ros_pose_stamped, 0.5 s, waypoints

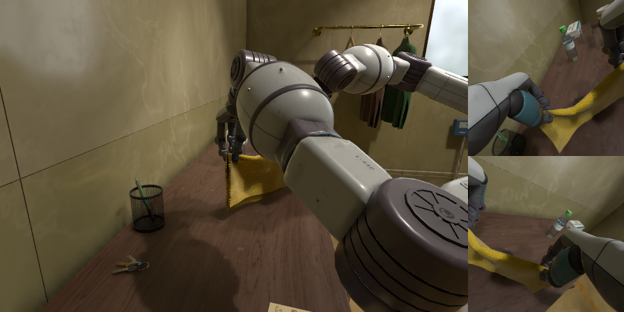R 633 331 170, 4 0 -100, 100 -7 4, 0, tips 22 46 154, 31 65 154, 6 62 155. L 641 548 169, 4 -1 -100, -100 7 -4, 0, tips 23 -49 154, 32 -69 156, 5 -63 155. Camera 22 978 387, 79 -55 -28, -57 -82 0
right_pose: {position: {x: 0.6331, y: 0.3306, z: 0.1701}, orientation: {x: 0.731, y: 0.682, z: 0.013, w: 0.012}}
right_gripper: {position: 0.0000}
right_thumb: {thumb_x: 0.0218, thumb_y: 0.0456, thumb_z: 0.1537}
right_index: {index_x: 0.0311, index_y: 0.0649, index_z: 0.1545}
right_middle: {middle_x: 0.0060, middle_y: 0.0617, middle_z: 0.1549}
left_pose: {position: {x: 0.6415, y: 0.5481, z: 0.1692}, orientation: {x: -0.683, y: 0.731, z: -0.019, w: 0.011}}
left_gripper: {position: 0.0000}
left_thumb: {thumb_x: 0.0231, thumb_y: -0.0489, thumb_z: 0.1543}
left_index: {index_x: 0.0318, index_y: -0.0686, index_z: 0.1555}
left_middle: {middle_x: 0.0050, middle_y: -0.0627, middle_z: 0.1547}

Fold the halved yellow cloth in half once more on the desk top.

right_pose: {position: {x: 0.6332, y: 0.3306, z: 0.1700}, orientation: {x: 0.731, y: 0.682, z: 0.013, w: 0.012}}
right_thumb: {thumb_x: 0.0247, thumb_y: 0.0757, thumb_z: 0.1417}
right_index: {index_x: 0.0289, index_y: 0.0465, index_z: 0.1460}
right_middle: {middle_x: 0.0069, middle_y: 0.0511, middle_z: 0.1494}
left_pose: {position: {x: 0.6417, y: 0.5481, z: 0.1685}, orientation: {x: -0.681, y: 0.732, z: -0.017, w: 0.013}}
left_thumb: {thumb_x: 0.0250, thumb_y: -0.0816, thumb_z: 0.1405}
left_index: {index_x: 0.0291, index_y: -0.0477, index_z: 0.1465}
left_middle: {middle_x: 0.0065, middle_y: -0.0536, middle_z: 0.1496}
